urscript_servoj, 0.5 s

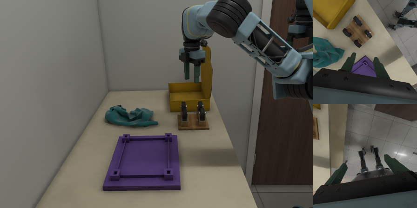R joints 132 3 -58 110 -65 115 -64, 299 12 319, 0 0 -100, 0 -100 0, 110. L joints 15 133 10 102 -50 75 -65, 455 432 245, 0 0 -100, -99 -16 0, 52. Torso joints 369. Base. Camera -468 979 581, 85 -35 -39, -40 -92 -5
servoj([2.3015, 0.0561, -1.0117, 1.9228, -1.1402, 2.0089, -1.1171]) # right
rq_move(0) # right
servoj([0.2604, 2.3224, 0.1689, 1.7738, -0.8720, 1.3043, -1.1416]) # left
rq_move(134) # left
set_torso([0.369])
set_base([0.000, 0.000, 0.0000])

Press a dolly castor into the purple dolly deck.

servoj([2.3047, 0.0553, -1.0095, 1.9211, -1.1381, 2.0104, -1.1165]) # right
servoj([0.1592, 2.3353, 0.1545, 1.7320, -0.8781, 1.2111, -0.7930]) # left
set_torso([0.368])
